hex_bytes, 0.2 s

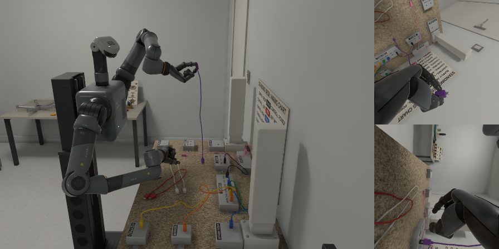R -60 686 1382, 75 53 40, -34 -20 92, 11, tips 17 27 123, 25 66 125, 6 44 75, -13 40 66. L 39 226 1461, 91 -37 16, -34 -92 -22, 4, tips 17 -31 124, 24 -58 125, 6 -45 64, -14 -43 56. Base. Camera 808, 0 34 94, 100 0 0

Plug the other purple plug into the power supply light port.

800800800800800800E24800800800800800800800800800800800800800800800800800800FFF800800800800800800800800800800800800800800800
